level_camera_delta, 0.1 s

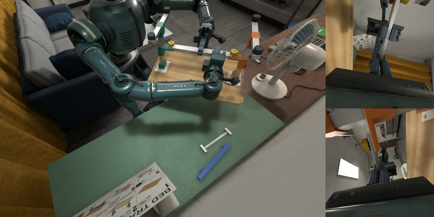R 211 387 531, 29 -1 96, 1 100 0, 6. L 143 387 539, -30 0 -95, -1 -100 0, 6. Base. Camera 697, -3 83 55, 100 4 0

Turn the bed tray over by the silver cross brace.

R499500501500500502495 L499497500499500502494 B500500500
